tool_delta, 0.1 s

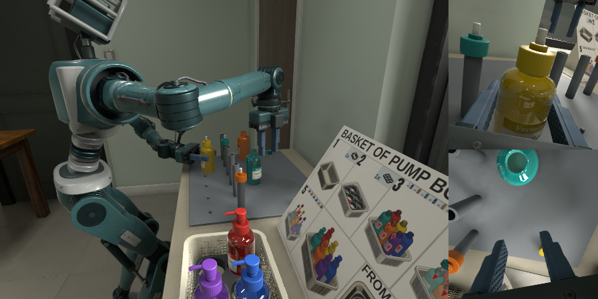R 121 264 719, 0 100 0, 84 0 54, 40. L -70 346 902, 91 0 -41, -42 0 -91, 53. Base. Camera 1241, -1 34 94, 100 4 0

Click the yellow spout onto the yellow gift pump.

R484505505500500482500 L500500500500500500490
